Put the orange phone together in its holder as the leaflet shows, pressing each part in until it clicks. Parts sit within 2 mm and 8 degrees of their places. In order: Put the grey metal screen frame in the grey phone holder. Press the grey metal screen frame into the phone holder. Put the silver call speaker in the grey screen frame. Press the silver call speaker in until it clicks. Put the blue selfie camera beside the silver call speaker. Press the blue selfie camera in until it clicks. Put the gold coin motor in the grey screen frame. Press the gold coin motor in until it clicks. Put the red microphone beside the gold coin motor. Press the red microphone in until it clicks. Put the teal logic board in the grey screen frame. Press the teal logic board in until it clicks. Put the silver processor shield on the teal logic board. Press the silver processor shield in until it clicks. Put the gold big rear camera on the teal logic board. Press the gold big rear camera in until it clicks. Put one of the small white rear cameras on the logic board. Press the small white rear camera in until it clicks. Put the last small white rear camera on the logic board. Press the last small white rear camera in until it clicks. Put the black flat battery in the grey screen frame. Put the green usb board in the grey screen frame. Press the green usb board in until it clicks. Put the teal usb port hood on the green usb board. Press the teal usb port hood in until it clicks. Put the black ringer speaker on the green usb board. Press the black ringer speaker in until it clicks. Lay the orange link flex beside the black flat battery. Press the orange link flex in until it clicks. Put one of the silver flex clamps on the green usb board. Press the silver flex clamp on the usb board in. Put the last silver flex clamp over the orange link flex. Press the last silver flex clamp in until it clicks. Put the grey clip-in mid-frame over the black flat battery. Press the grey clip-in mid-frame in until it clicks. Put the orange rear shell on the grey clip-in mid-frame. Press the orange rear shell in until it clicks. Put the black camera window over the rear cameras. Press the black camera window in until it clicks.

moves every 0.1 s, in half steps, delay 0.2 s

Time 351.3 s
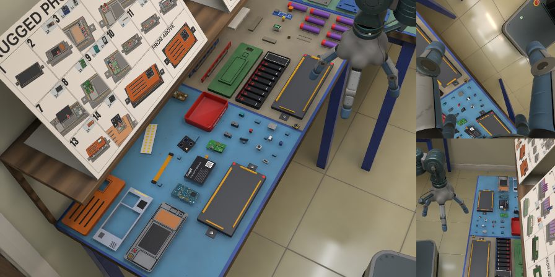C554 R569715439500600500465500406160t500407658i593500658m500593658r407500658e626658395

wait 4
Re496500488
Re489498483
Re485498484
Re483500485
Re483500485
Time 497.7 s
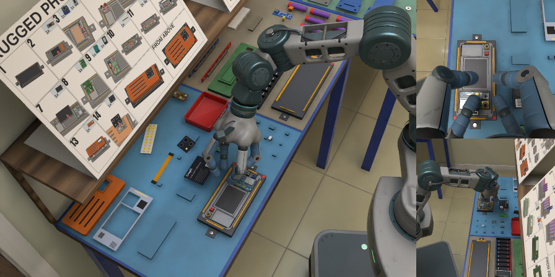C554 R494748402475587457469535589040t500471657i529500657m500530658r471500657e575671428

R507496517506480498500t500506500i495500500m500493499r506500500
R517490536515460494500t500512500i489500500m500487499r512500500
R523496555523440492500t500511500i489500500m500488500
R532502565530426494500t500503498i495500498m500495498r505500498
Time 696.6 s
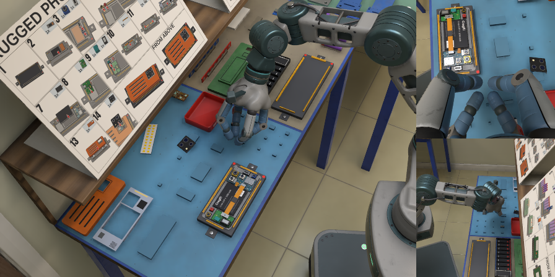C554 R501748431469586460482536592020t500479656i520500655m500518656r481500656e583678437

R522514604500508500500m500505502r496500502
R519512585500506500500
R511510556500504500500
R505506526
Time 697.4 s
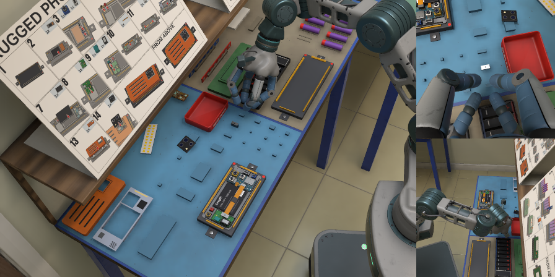C554 R507752460466586463488536593026t500477658i522500657m500522658r477500657e584684453

R451520447
R452524444
R470522465502502499500e486510482
R487518486
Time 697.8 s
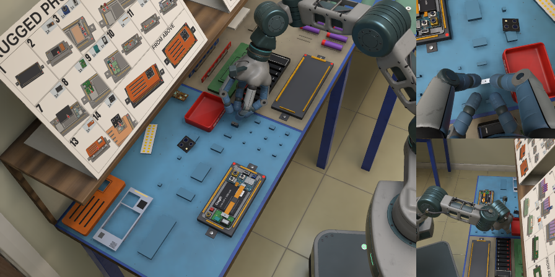C554 R500754452467586462488536593026t500477658i522500657m500522658r477500657e581684450

R496512495
R500508500
R500506500t500506500i494500500m500495500r506500500
Rt500510500i490500500r510500500
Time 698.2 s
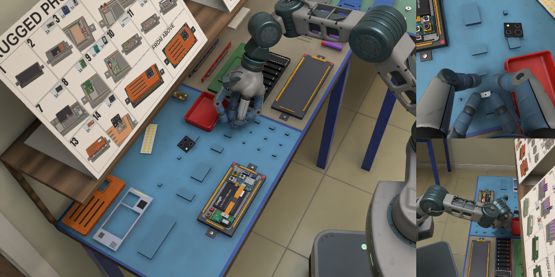C554 R498758449467587463489535593026t500477658i522500657m500522658r477500657e579686448

R500500500498500501500t500506500i495500500m500495500r505500500
Rt500505500i495500500m500494500r503500500
R500502500500500500500t500503499i496500498m500495498r505500498
Rt500503498i496500498m500496498r505500498
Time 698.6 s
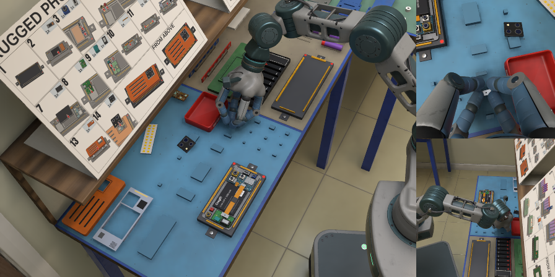C554 R498758450466586463489536593014t500485658i516500658m500518658r483500658e579686448

Rt500501500i499500500m500497500r503500500
Rt500502499i498500499m500497499r502500499
hold
Ri497500499r502500499
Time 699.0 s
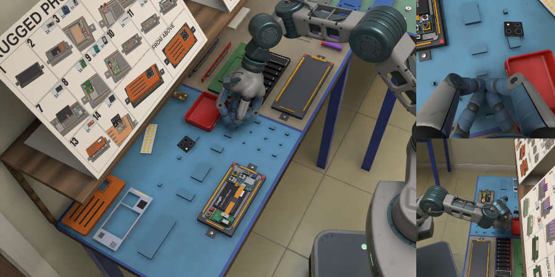C554 R498759449466586463489536593007t500487657i513500657m500513657r487500657e579686448

Rr502500499
hold
hold
R500496500
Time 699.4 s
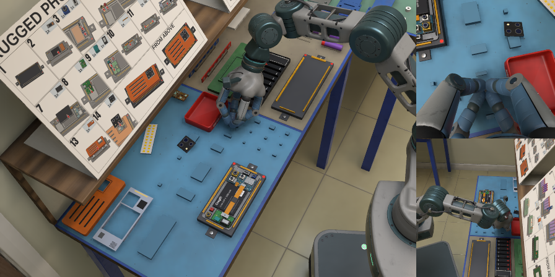C554 R498759449466586463489536593005t500488656i512500656m500512656r487500657e579686448

R501490502
R508482508
R517474519
R538472543
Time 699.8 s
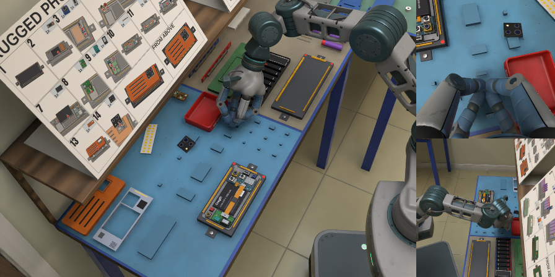C554 R498757450466586463489535593005t500488656i512500657m500512656r488500657e579686448

R550476557
R537486541
R513494514
hold
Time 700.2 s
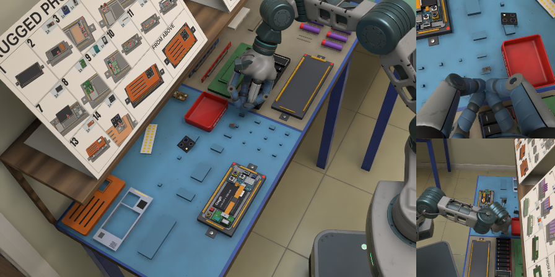C554 R506752459466586463489535593005t500488656i512500657m500512656r488500657e583684451

hold
R495500493500514500500
R489502485500532500500t500499500i501500500m500501500r499500500
R485502476500550500500t500494501i506500501m500506501r494500501e542480445
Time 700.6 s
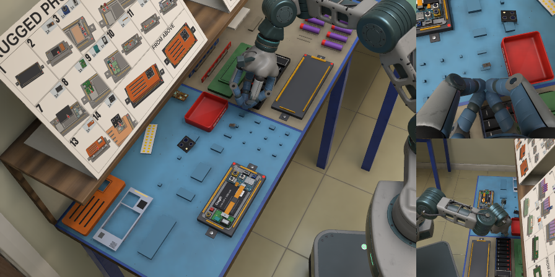C554 R507752460466586463490536593005t500488656i512500657m500512656r488500657e584684452

R483502475502562499500t500491501i509500501m500509501r491500501
R481504471502568499500t500492501i508500501
R481506471502568499500
R482508473503568501500t500498500
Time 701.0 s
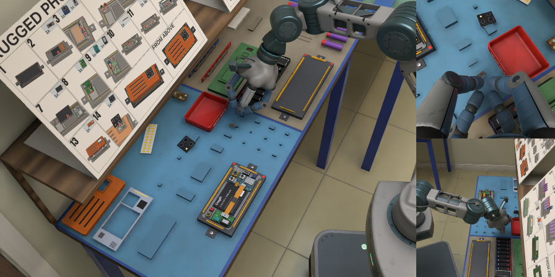C554 R503752455455587479526536590018t500481657i518500657m500519657r481500657e591679442

R482508473503566501500
R486506478503554501500
R489508485502538499500
R495512493500520500500
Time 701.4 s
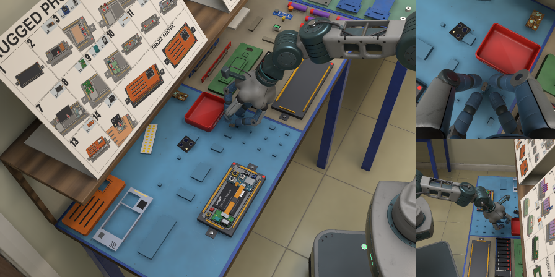C554 R499754450450587502565535567024t500478658i521500658m500522657r478500658e595673428

R498518496
R500518500
R499514498
R498508496
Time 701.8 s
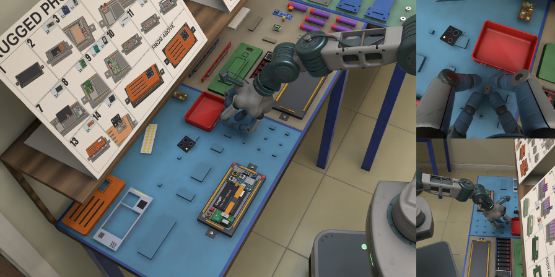C554 R498757449451587509573535558024t500478658i521500658m500522657r478500658e594673424

R498504496e500510496
R496502495e500508496
R497500493
R493500490
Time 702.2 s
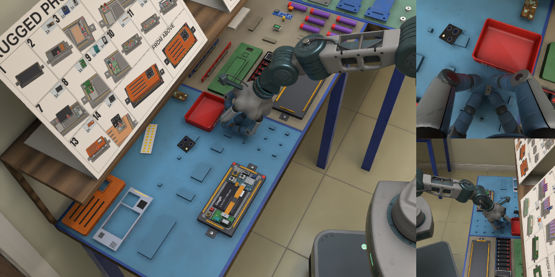C554 R497759448451587509573535558024t500478658i521500658m500522657r478500658e593674424

R493500490
R495498493
R498494496
R503486501
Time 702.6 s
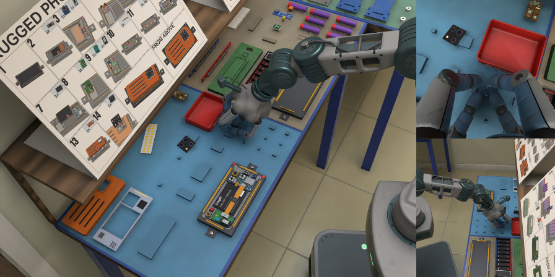C554 R496759446451587509573535558024t500478658i521500658m500522657r478500658e593674424

R504482505500498500500
R507482512500482500500
R511486517500462500500
R520488526500442500500
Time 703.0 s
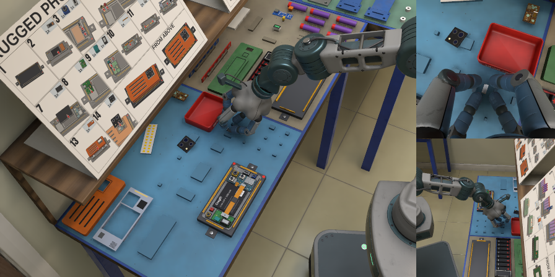C554 R497756447451587508572535560024t500478658i521500658m500522657r478500658e594674423

R527488532500426500500
R528490536498420501500
R528494536497422499500e468540583
R523498529499436498500e463540572
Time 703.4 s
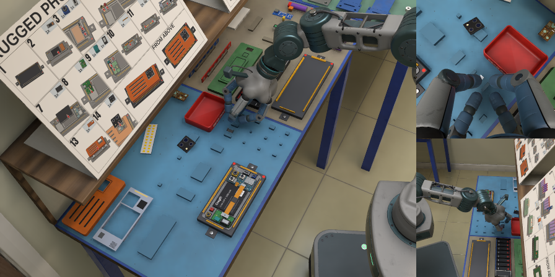C554 R501753452452587486538535586024t500478658i522500658m500522657r478500658e595675432

R518502521500456500500
R508502509498476501500
hold
hold
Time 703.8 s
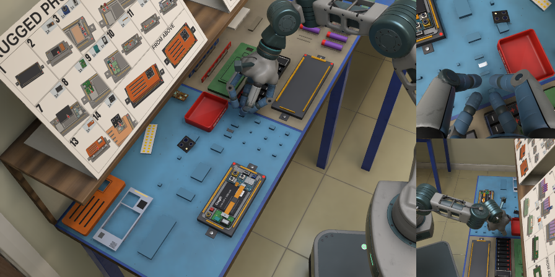C554 R506752457462587468500535594024t500478658i522500658m500522657r478500658e589682446

hold
R481506480508486494500
R459514461517472489500
R448520450521466487500
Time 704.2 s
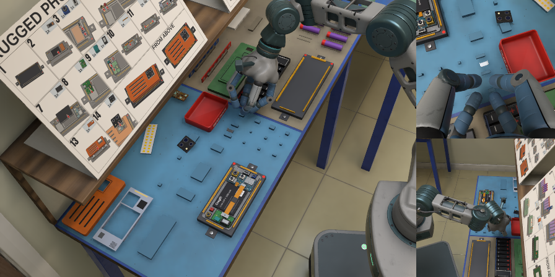C554 R506752457463587467498535594024t500478658i522500658m500522657r478500658e588682448

R455518456519468490500
R467518464513480495500
R479520470506494498500
R492516486
